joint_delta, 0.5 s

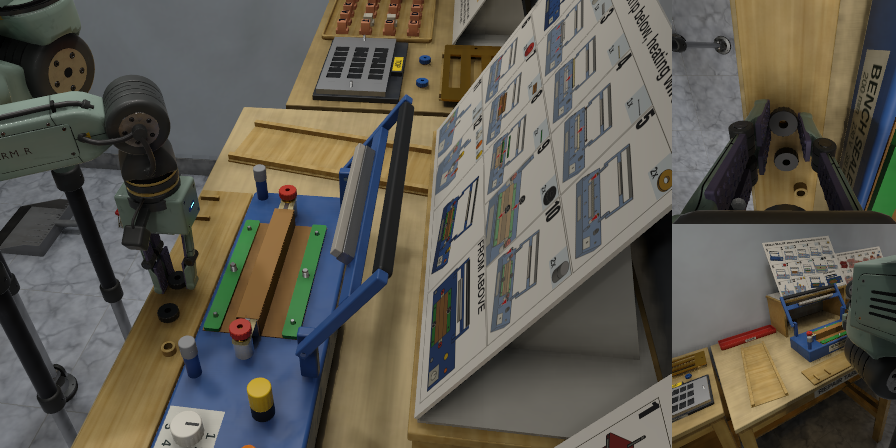R joints 111 96 -82 137 100 -92 -62, 466 -215 38, 0 0 -100, 100 -1 0, 26. Torso joints 609. Base. Camera 793 -821 660, -13 76 -64, 99 14 -4

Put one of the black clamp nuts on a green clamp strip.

R504530561483564477490497 T496 B500500500
